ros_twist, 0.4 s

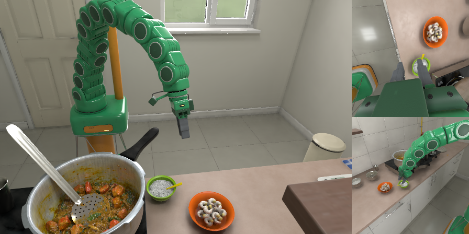R 629 424 194, 33 14 -93, 94 0 33, 33. Camera 1270 277 652, -84 15 -51, 16 99 2

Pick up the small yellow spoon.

twist: {linear: {x: 0.070, y: -0.006, z: -0.064}, angular: {x: -0.36, y: 0.44, z: -0.30}}
gripper: {position: 0.033}
